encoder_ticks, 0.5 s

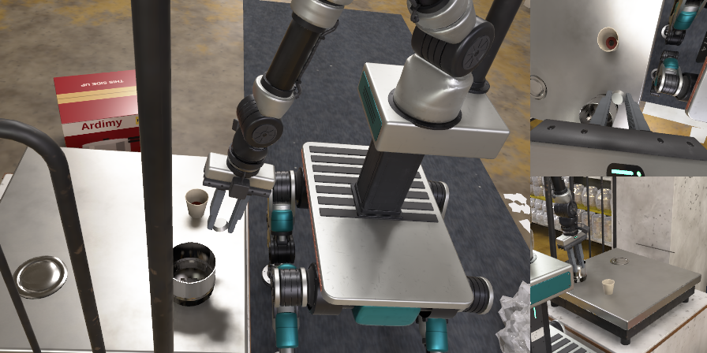R joints 57 45 -9 120 16 6 -78, 195 -413 255, 0 -18 -98, 0 98 -18, 31. Torso joints 131. Camera 876 -441 1025, -73 11 -67, 4 99 12
2693,2561,1948,3417,2225,2115,1160,31,131

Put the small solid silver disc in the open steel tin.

2651,2654,1924,3111,2220,2442,1225,29,131
